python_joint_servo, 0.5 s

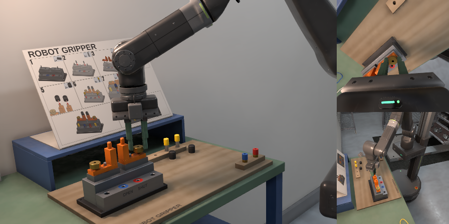R joints -32 47 71 0 62 -98, 581 252 986, 0 0 -100, -76 -65 0, 24. Torso joints 515. Base. Camera -28 998 1308, 55 -80 -25, -83 -55 -6
arm.servo_j([-0.563, 0.821, 1.243, 0.003, 1.080, -1.717])
arm.gripper.move(0.024)
torso.move(0.515)
base.move(0.000, 0.000, 0.000)

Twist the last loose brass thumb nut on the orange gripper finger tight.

arm.servo_j([-0.562, 0.822, 1.240, 0.004, 1.080, -0.630])
arm.gripper.move(0.000)
